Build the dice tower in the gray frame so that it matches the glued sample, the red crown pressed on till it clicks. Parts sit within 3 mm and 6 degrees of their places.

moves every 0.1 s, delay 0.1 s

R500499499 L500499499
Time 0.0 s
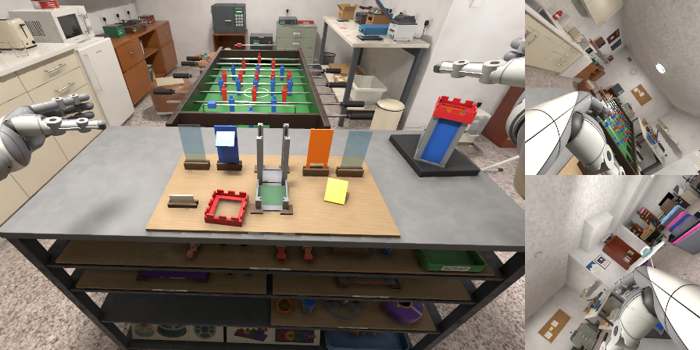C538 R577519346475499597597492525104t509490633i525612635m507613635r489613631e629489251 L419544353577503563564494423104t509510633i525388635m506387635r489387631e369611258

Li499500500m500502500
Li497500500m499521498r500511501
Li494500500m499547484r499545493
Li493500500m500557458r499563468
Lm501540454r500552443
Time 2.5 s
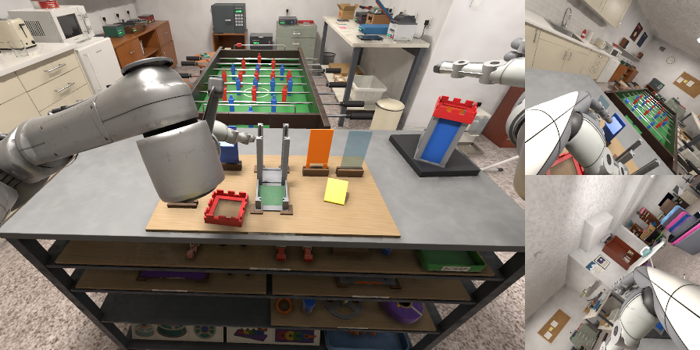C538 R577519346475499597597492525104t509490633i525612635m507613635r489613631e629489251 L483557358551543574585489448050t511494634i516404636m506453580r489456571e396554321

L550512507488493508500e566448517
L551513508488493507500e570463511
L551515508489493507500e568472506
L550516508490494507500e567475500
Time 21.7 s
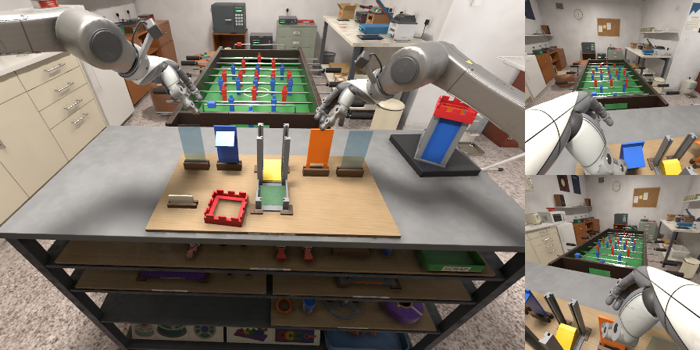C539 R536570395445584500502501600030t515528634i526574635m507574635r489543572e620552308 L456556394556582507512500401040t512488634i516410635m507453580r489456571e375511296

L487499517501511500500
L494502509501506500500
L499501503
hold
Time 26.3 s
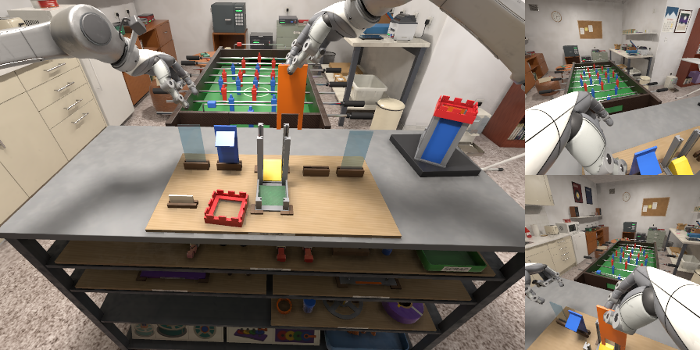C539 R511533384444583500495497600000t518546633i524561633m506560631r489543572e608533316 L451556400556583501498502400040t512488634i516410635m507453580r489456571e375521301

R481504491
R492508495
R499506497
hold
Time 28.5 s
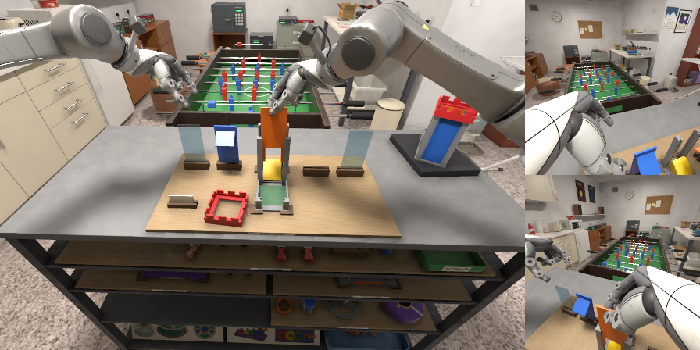C539 R504558381443582499494497600000t518546633i524561633m506560631r489543572e608545317 L451556400556583501498502400040t512488634i516410635m507453580r489456571e375521301

R501534498
R501524498
R500514499
R500506499
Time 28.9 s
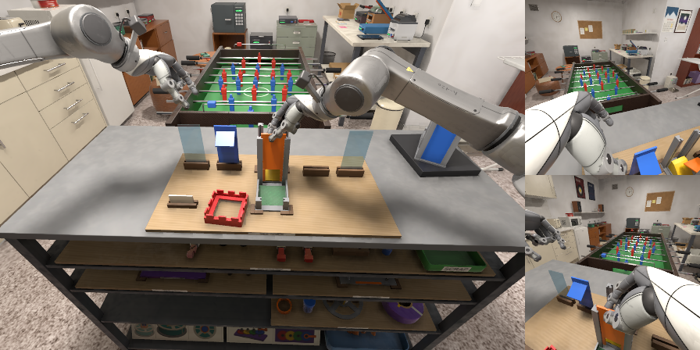C539 R504573381443582498494498600000t518546633i524561633m507560631r489543572e610553316 L451556400556583501498502400040t512488634i516410635m507453580r489456571e375521301

hold
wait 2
Rt501503499i500496499m500496499
R501500499t500499500i500499500m500499500
Ri500501500m500501500
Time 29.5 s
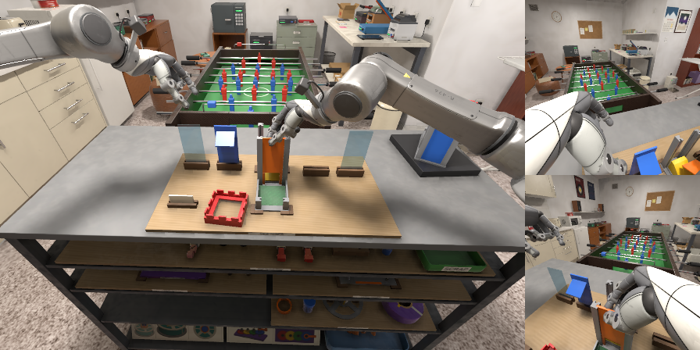C539 R504575381443582498494498600000t518545634i524561634m507560632r489543572e610554316 L451556400556583501498502400040t512488634i516410635m507453580r489456571e375521301

hold
Rt500501500i500501500m500501500
Rt500500499i500501500m500501500
R500499499t499495499i500506500m500506500
Rt498485500i500512501m500513502e498506501
R500498498t497485501i501511502m500512503
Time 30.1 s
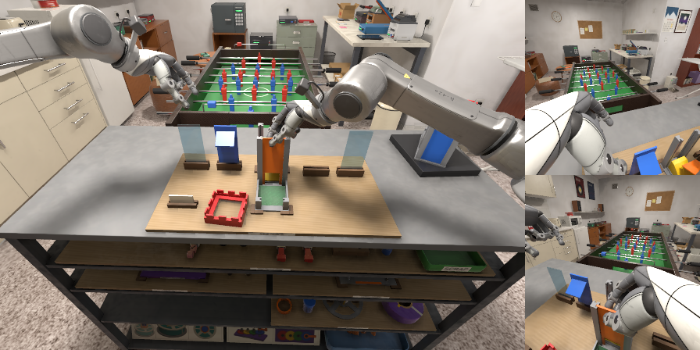C539 R504575381443582498494498600005t517543633i524565634m507563632r489543572e610554316 L451556400556583501498502400040t512488634i516410635m507453580r489456571e375521301

R500497498
R500489499
R501481499i500499500m500500501
R506478500m500498501
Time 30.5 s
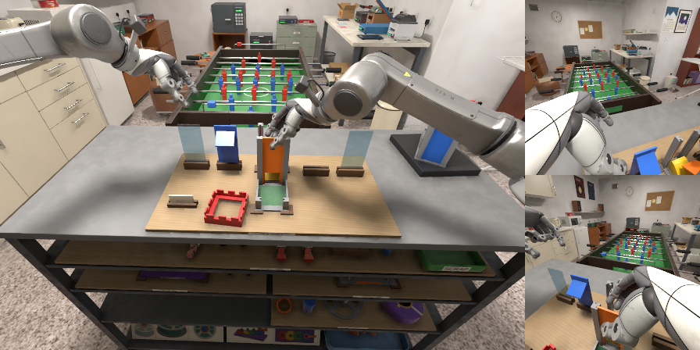C539 R504574381443582498494498600031t515528634i525575636m507575634r489543572e609554316 L451556400556583501498502400040t512488634i516410635m507453580r489456571e375521301

R514478501i500498500
R529482504500501500500m500499500
R542487507500502500500
R550492509500502499500
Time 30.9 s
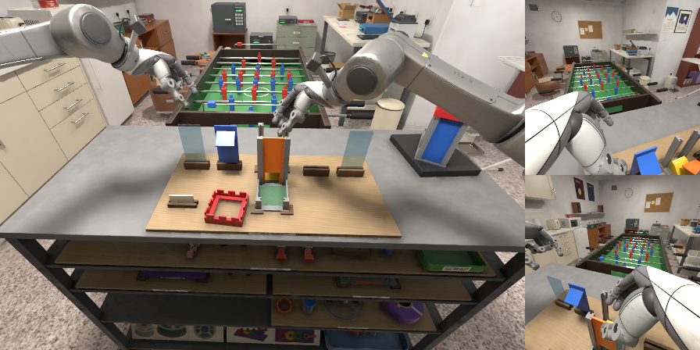C539 R510565382443582499495498600030t515527634i525574636m507573635r489543572e613549314 L451556400556583501498502400040t512488634i516410635m507453580r489456571e375521301

R553495510500502499500
R554498510499502499500
R553500510499502499500
R553502510500503499500
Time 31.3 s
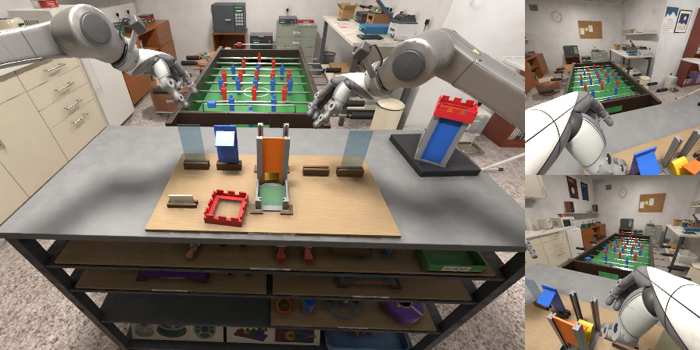C539 R532563387444583500498498600030t515527634i525573636m507573635r489543572e623549306 L451556400556583501498502400040t512488634i516410635m507453580r489456571e375521301

R552503510500503499500
R548506508
R541509507500501499500
R526511504
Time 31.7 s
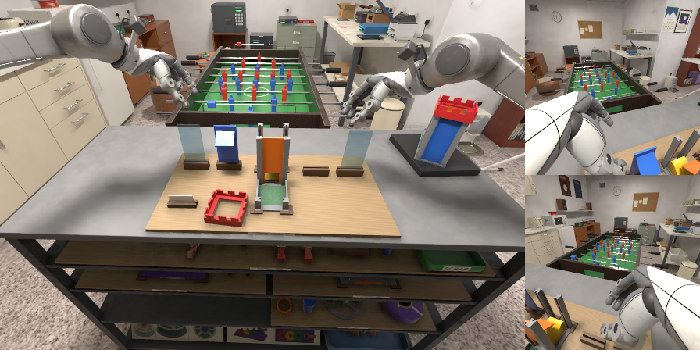C539 R554565392445583502501499600030t515527634i525573636m507573635r489543572e630550298 L451556400556583501498502400040t512488634i516410635m507453580r489456571e375521301

R512512501
R503507500500501500500
hold
hold
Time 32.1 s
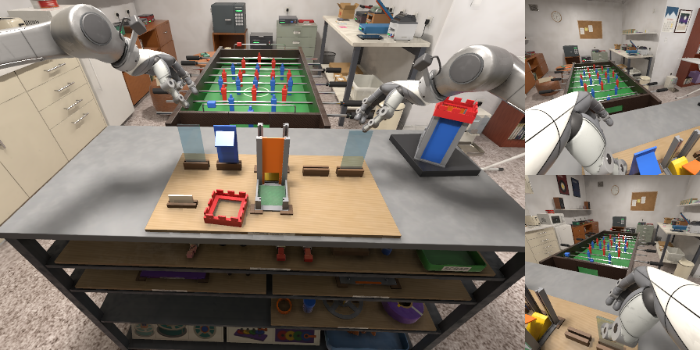C539 R561569393445584502502499600030t515527634i525573636m507573635r489543572e632553295 L451556400556583501498502400040t512488634i516410635m507453580r489456571e375521301

hold
R499508498500500499500
R499516498
R499517498
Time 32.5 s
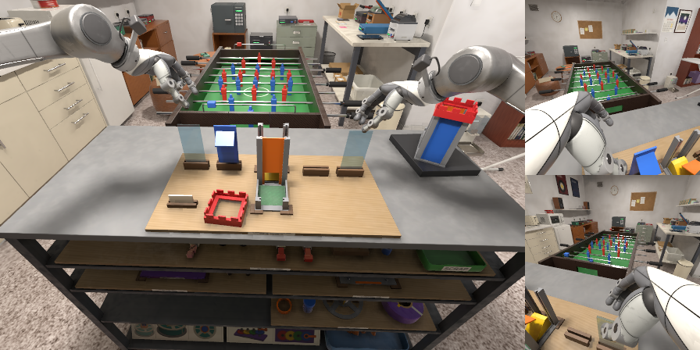C539 R561571393446584502502499600030t515527634i525573636m507573635r489543572e632553295 L451556400556583501498502400040t512488634i516410635m507453580r489456571e375521301

R500514499
R500507499
hold
hold
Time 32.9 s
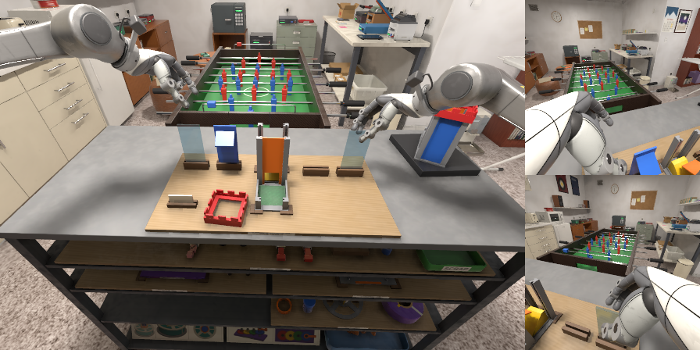C539 R561577393446584502502499600030t515527634i525573636m507573635r489543572e632556294 L451556400556583501498502400040t512488634i516410635m507453580r489456571e375521301

Rt501507500i500495500m500495500
Rt502511500i501491498m500491497
Rt502511500i500491498m500491497
Rt502512499i499491498m500491497
Rt502514497i499493498m500493497
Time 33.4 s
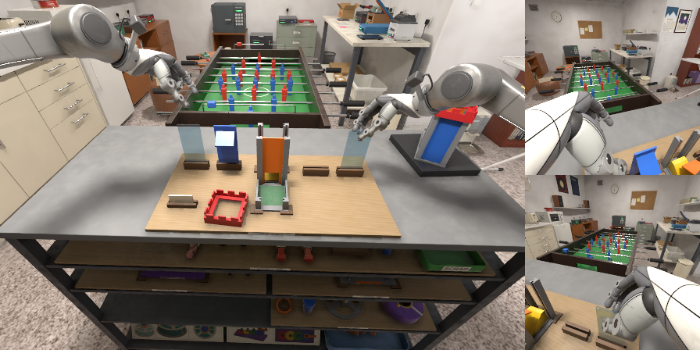C539 R561577393446584502502499600012t516537634i526565634m507565633r489543572e633556294 L451556400556583501498502400040t512488634i516410635m507453580r489456571e375521301

Ri499493498m499493498
Rt502512496i499492497m499493497
Rt503517494i498492497m499493497
Rt504519493i498491496m500492496
Rm500491495
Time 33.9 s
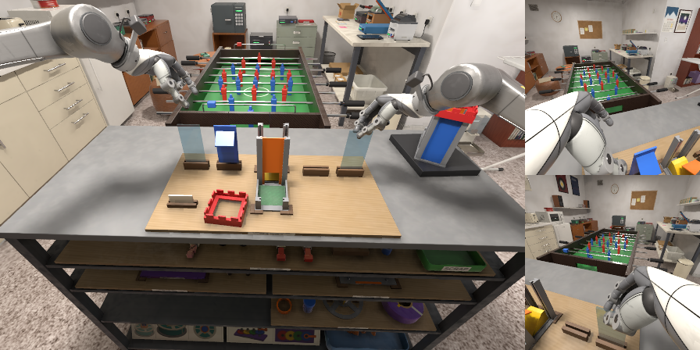C539 R561577393446584502502499600000t518544634i525560633m506560632r489543572e633556294 L451556400556583501498502400040t512488634i516410635m507453580r489456571e375521301

hold
hold
R500491499
R499482498500501500500
R498470498500504500500
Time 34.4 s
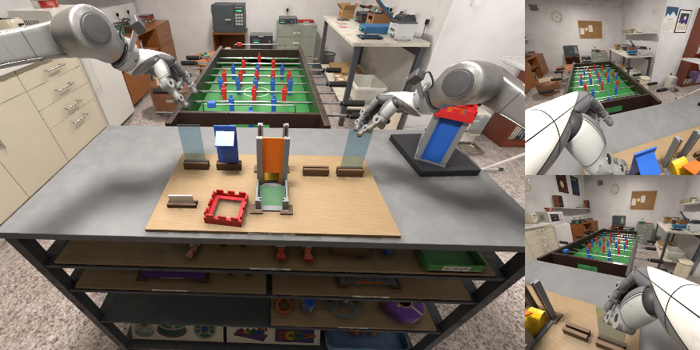C539 R561575393446584502502499600000t518545634i525560633m507560632r489543572e632555294 L451556400556583501498502400040t512488634i516410635m507453580r489456571e375521301

R497462498501508500500
R493460497501513500500
R488464496500517500500
R484468496500518499500
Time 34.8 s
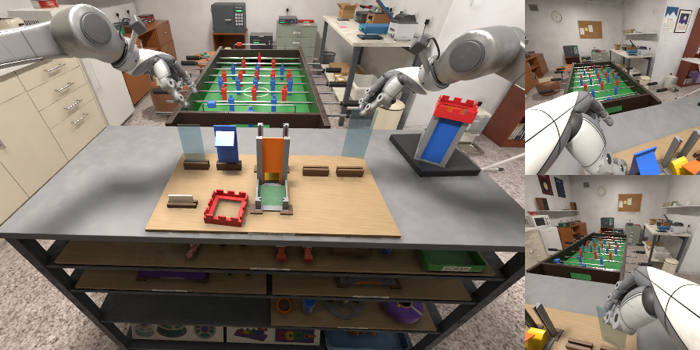C539 R559560393446584511517498599000t518545634i525560633m506559631r489543572e632547295 L451556400556583501498502400040t512488634i516410635m507453580r489456571e375521301

R482473497500518499500
R480477497501519500500
R480479496500519500500
R479481496500518499500
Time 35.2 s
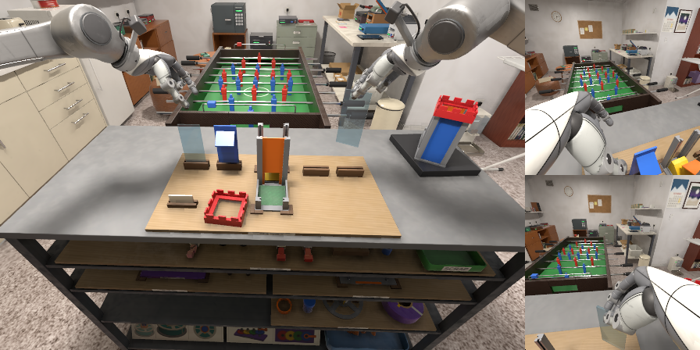C539 R552549393451584525543498590000t518544634i525560633m506559631r489543572e628536300 L451556400556583501498502400040t512488634i516410635m507453580r489456571e375521301

R478482496500518499500
R477484496500519499500
R477485497500519499500
R476487497500519499500
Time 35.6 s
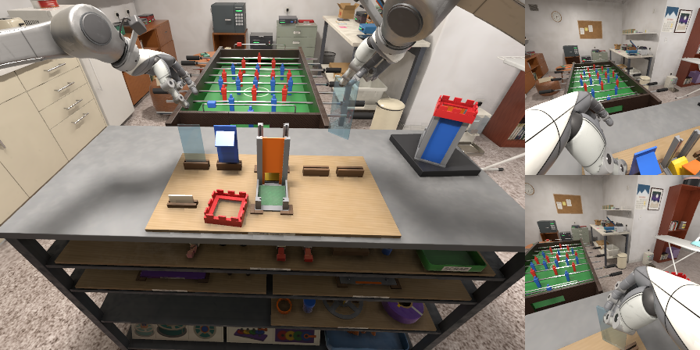C539 R543542392460584538566498575000t518544634i525560633m506559631r489543572e618528307 L451556400556583501498502400040t512488634i516410635m507453580r489456571e375521301

R476488497500519500500
R475489496500518500500
R474489496500518499500
R473490497500519499500e454477516
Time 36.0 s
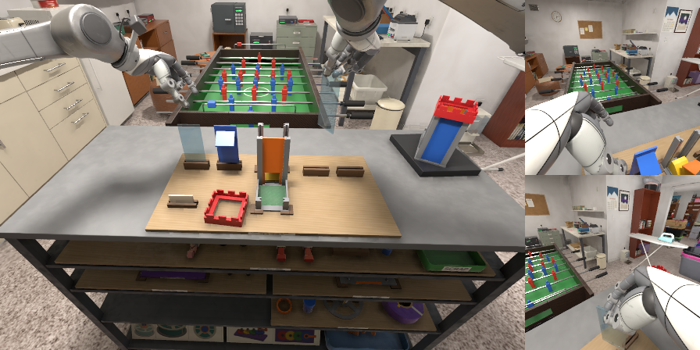C539 R534537391472583548584498554000t518544634i525560633m506559631r489543572e603520316 L451556400556583501498502400040t512488634i516410635m507453580r489456571e375521301

R472492497500519499500e451472512
R471492496500519499500e450472508
R471493496500518500500e447474506
R471495497500517500500e447479504
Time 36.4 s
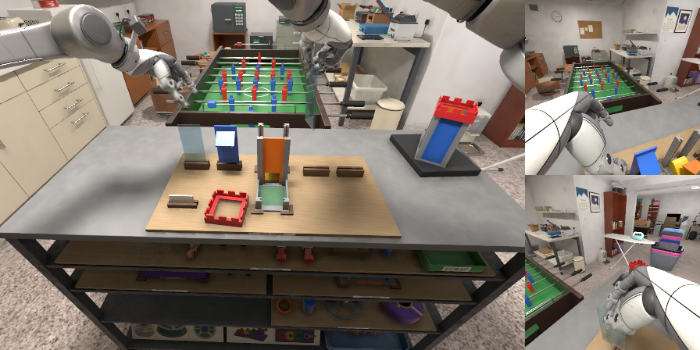C539 R522534391487583554596497528000t518544634i525560633m506559631r489543572e583509321 L451556400556583501498502400040t512488634i516410635m507453580r489456571e375521301

R473499497500516500500e448483502
R482504498501512500500e462491501
R491507498501508500500e478498501
R499506498
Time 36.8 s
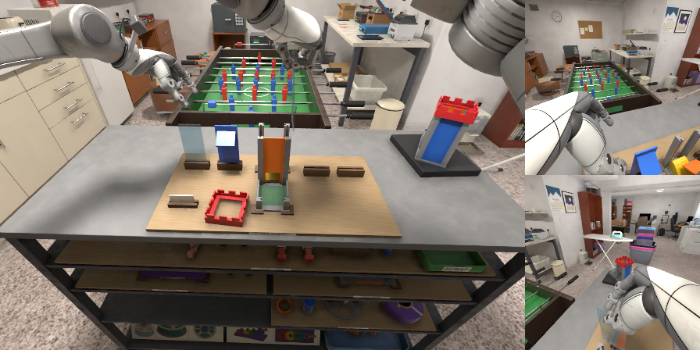C539 R513534390499583556600496507000t518544634i525560633m506558631r489543572e565501321 L451556400556583501498502400040t512488634i516410635m507453580r489456571e376520301

hold
hold
hold
R501500499500498503500
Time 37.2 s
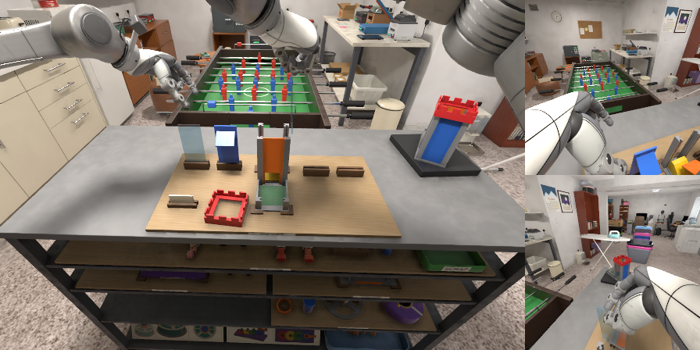C539 R512536390500583556600497506000t518544634i525560633m506558631r489543572e562501321 L451556400556583501498502400040t512488634i516410635m507453580r489456571e375520301

R502501499500497505500e507499499
R504501498500497505500
R503500498500498505500e507498498
R502500498
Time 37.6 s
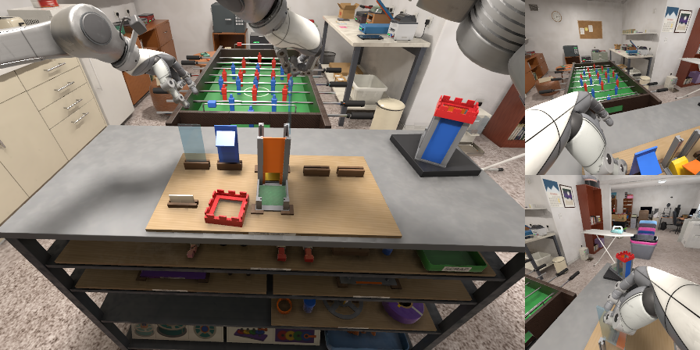C539 R513536390493583556600503509000t518544634i525560633m506558631r489543572e565501321 L451556400556583501498502400040t512488634i516410635m507453580r489456571e375520301

R501499498499499501500
hold
hold
hold
hold
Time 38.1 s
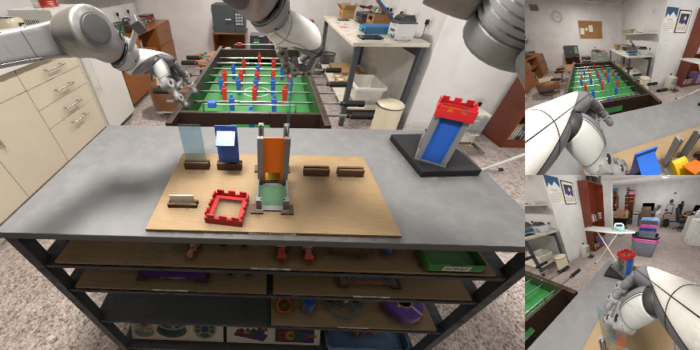C539 R512536390491583555599505510000t518544634i525560633m506558631r489543572e567500320 L451556400556583501498502400040t512488634i516410635m507453580r489456571e375521301

R502500498
R503500499
hold
hold
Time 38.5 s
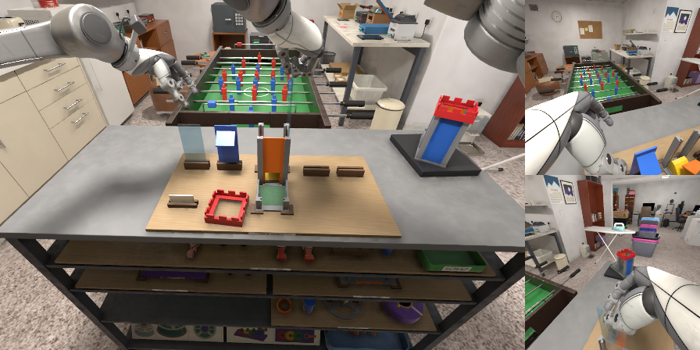C539 R513537390491583555599505510000t518544634i525560633m506558631r489543572e567500320 L451556400556583501498502400040t512488634i516410635m507453580r489456571e375520301

R501499498
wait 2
R500500499e496498500
R500502500e496496499
R500504499e497498499
R502504499e498500500
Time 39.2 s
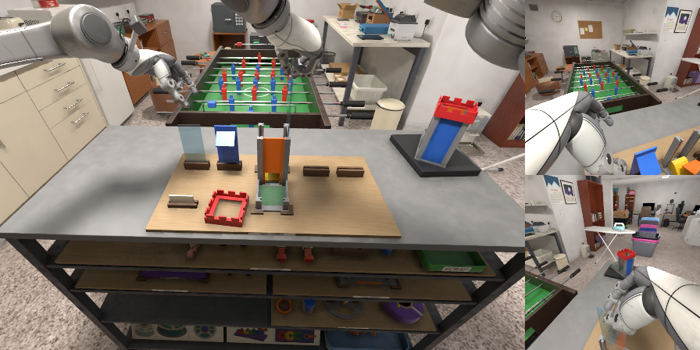C539 R513537390490583555599505510000t518544634i525560633m506558631r489543572e567499320 L451556400556583501498502400040t512488634i516410635m507453580r489456571e375521301

R502502499
hold
R501499498
hold
hold
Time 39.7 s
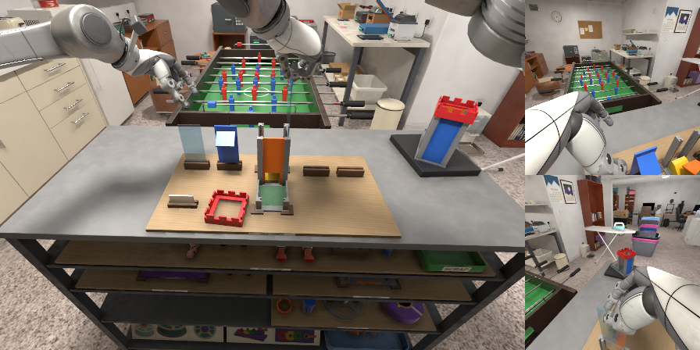C539 R513539390490583555599505510000t518544634i525560633m506558631r489543572e567498320 L451556400556583501498502400040t512488634i516410635m507453580r489456571e375521301

R501510498e498502501
R501522498e497501501
R502534498e496502502
R502542498e497509505
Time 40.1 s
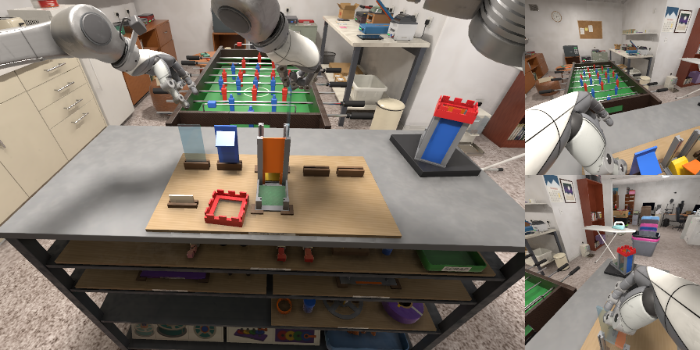C539 R512545390491583555599504510000t518544634i525560633m506558631r489543572e566498320 L451556400556583501498502400040t512488634i516410635m507453580r489456571e375521301

R502547498500500501500
R502547498501501501500
R502542498
R501534498
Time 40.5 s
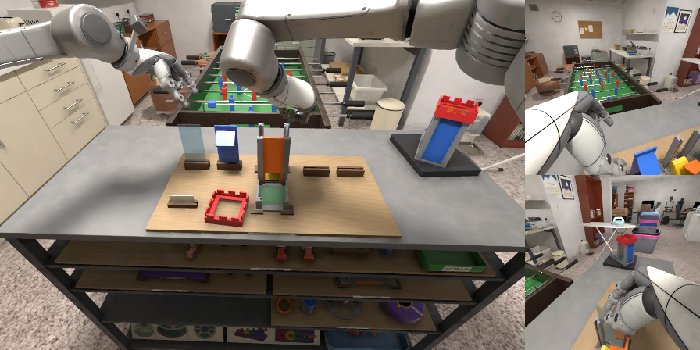C539 R513565390491582556599505509000t518544634i525560633m506558631r489543572e566504322 L451556400556583501498502400040t512488634i516410635m507453580r489456571e375521301

R501523498
R501514498
R501506498
hold
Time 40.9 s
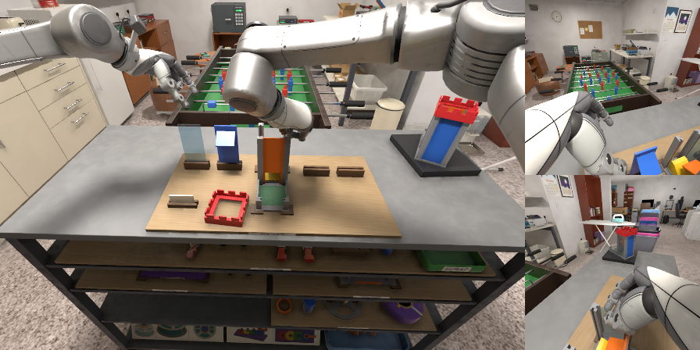C539 R513575390491582556599505509000t518544634i525560633m506558631r489543572e566510325 L451556400556583501498502400040t512488634i516410635m507453580r489456571e375520301

R501499499
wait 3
Li500499500
Lt499505501i502493501m499499512
Lt498513501i505485501m498491533
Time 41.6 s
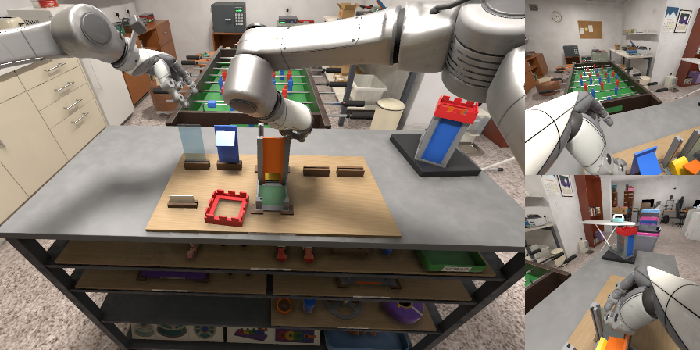C539 R513575390491582556599505509000t518544634i525560633m506558631r489543572e566510325 L451556400556583501498502400041t512488634i516410635m507453580r489456571e375521301

Lt497518500i506484500m499461549
Lt498516498i507486498m501437539
Lm502453518
Li503495499m501473502
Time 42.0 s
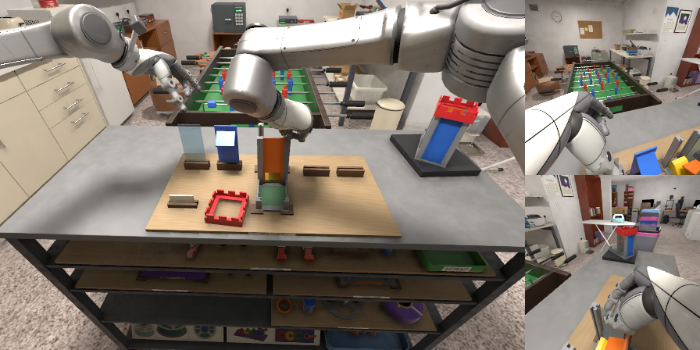C539 R513575390491582556599505509000t518544634i525560633m506558631r489543572e566510325 L451556400556583501498502400086t509506634i523392636m505416633r489456571e375521301

Lm500490500
hold
hold
Rt503513495i499495498m500495498 L509501498t501494501i500505501m500503500
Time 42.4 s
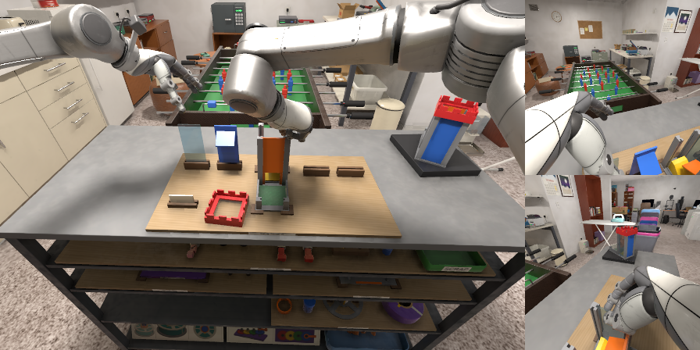C539 R513575390491582556599505509000t518544634i525560633m506558631r489543572e566510325 L451556400556583501498502400104t509510633i526387635m507388635r489456571e375521301

R501500499t501504499i500499500m500499500 L518504498t501491501i500508501m500507500
Rt500499500i500501500m500501500 L530509498t502489501i500510501m500510500
L539513498t502490500i500510500m500510500e519498516
Rt500499500i500501500 L541519497500501500500t502490500i500510500m500510500e521499517
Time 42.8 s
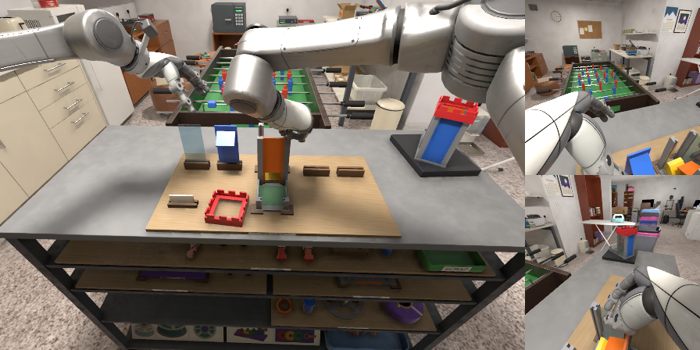C539 R513575390491582556599505509001t517543634i525561633m507559631r489543572e566510325 L458558400556583501498502400090t510501634i526396636m507394635r489456571e378520303

Ri500501500m500501500 L536522497t502490500i500510500m500510500
Rt500497500i500503500m500504500 L522521497t502489500i500510500m500511500
Rt498490500i500509501m500510502 L509516498t502489501i500510500m500511500
R500498498t498486500i501514502m500514503 L502509498t502490501i500510500m500511500
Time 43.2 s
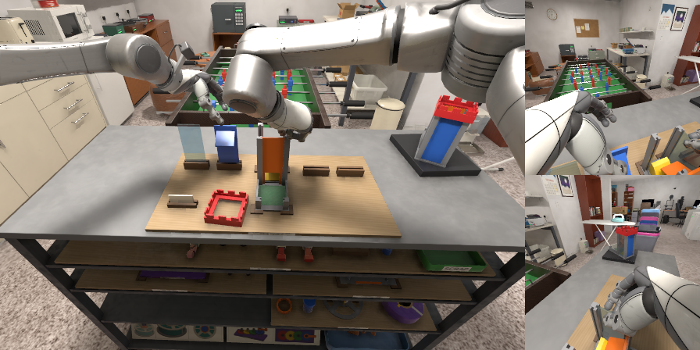C539 R513575390491582556599505509004t517541634i525562633m507561631r489543572e565510325 L472567400556583500497502400064t512488634i526409636m506408635r489456571e385520309

R501496498t498486500i501515502m500515503 Lt501491500i500510500m500511500
R502490498m500510502 Lt501491500i500511500m500511500
R502482498500499500500t499495500i500504500m500504501 Lt501497500i500506500m500505500
R506473497500497500500i499500500 Lt501497500i500504500m500504500
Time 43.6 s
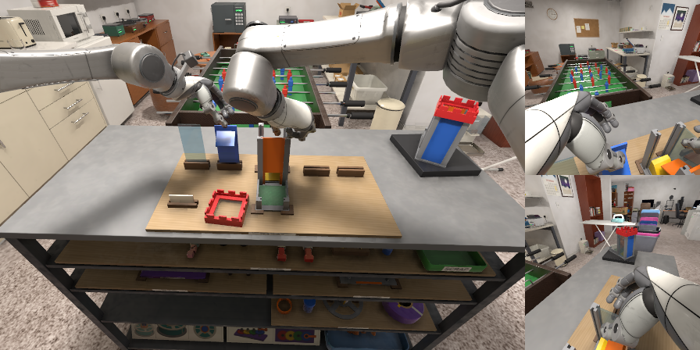C539 R513573390491582556599505509036t515526634i526579635m507578635r489543572e566509324 L472570400556583500497502400038t514476634i526422636m506422636r489456571e385521309

R512467494500494500500i500498500m500499500 Lt500498499i500503499m500502499
R524468490500489500500 Lt501492498i499506499m500505499r500500498
R535472486500485500500 Lt500499500i500501500m500501500r500501500
R542478483500483500500 Lt500496500i500502500m500502500r500500499
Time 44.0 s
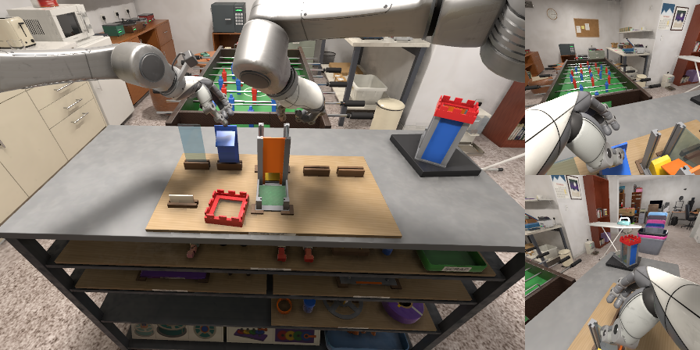C539 R518561388486582555598505519038t514524634i526578635m507578635r489543572e575502320 L472569400556583500497502400028t515471634i526428635m506427635r489456571e385521309

R543484483501482500500 Lt499503501i500497500m500499500r500500501
R542488483501482500500
R541491483500482500500
R542493483500482500500 Lt500501500
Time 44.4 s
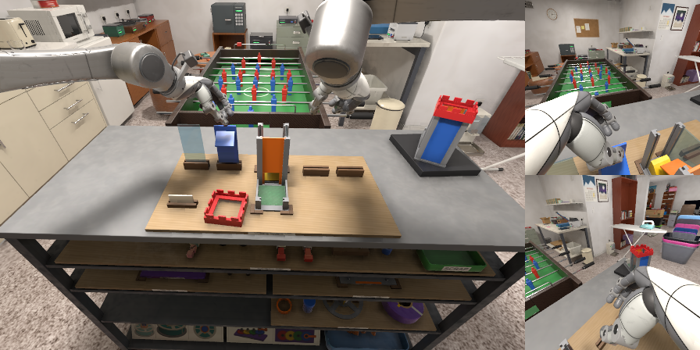C539 R534554381472582550590504544038t514524634i526578635m507578635r489543572e601498307 L472569400556583500497502400028t515471634i525427635m506427635r489457571e385521309

R544495483500483499500
R543498483500484500500
R539501484500486500500e539512458
R528504488500490500500
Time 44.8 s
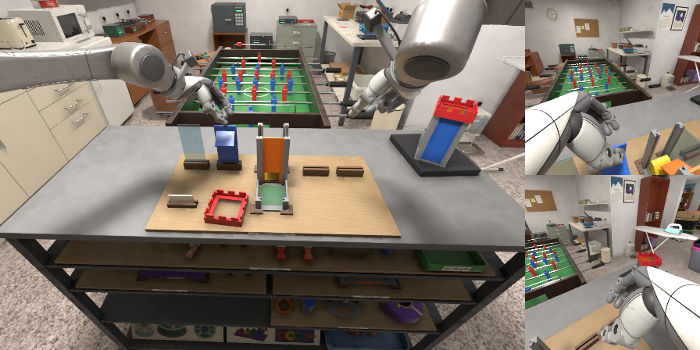C539 R552552374461582542576503565038t514524634i526578635m507578635r489543572e625503289 L472569400556583500497502400029t515472634i525426635m506427635r489457571e385521310

R516505493500494500500
R506504497500497500500
R501501499
hold
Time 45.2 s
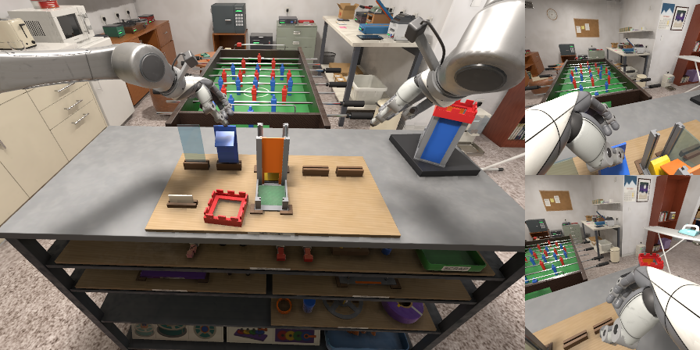C539 R560554371456582538568503573038t514524634i526578635m507578635r489543572e633506279 L472569400556583500497502400030t515472634i525426635m506427635r489457571e384521310

hold
hold
hold
R498499499
L499499499
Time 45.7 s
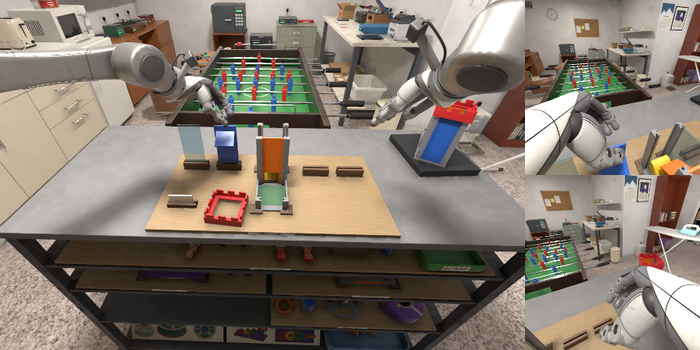C539 R560554371456582538568503573038t514524634i526578635m507578635r489543572e633506279 L472569400556583500497502400030t515472634i525426635m506427635r489457571e385521310

R498499499
hold
hold
hold
L499507497501500500500
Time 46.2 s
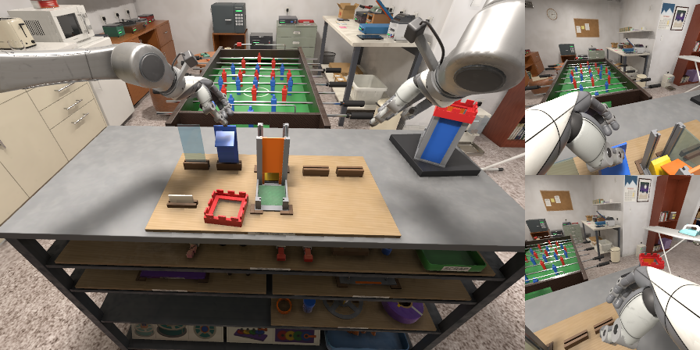C539 R560554371456582538568503573038t514524634i526578635m507578635r489543572e633506279 L472569400556583500497502400030t515472634i525426635m506427635r489457571e385521310

L498516497
L498518498
L499514498
L500507498
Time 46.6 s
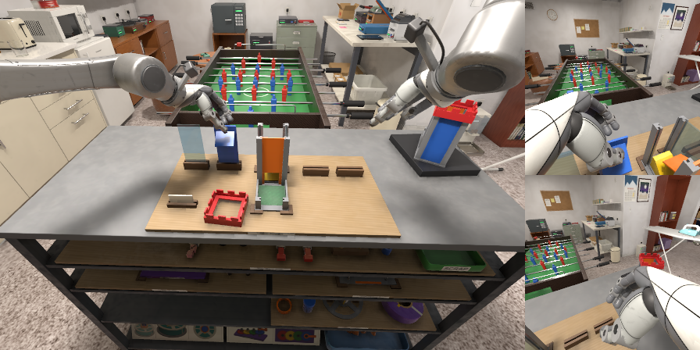C539 R560554371456582538568503573038t514524634i526578635m507578635r489543572e633506280 L472575399556583501497503400030t515472634i525426635m506427635r489457571e384523310

hold
L500499498500499500500
hold
L500499499
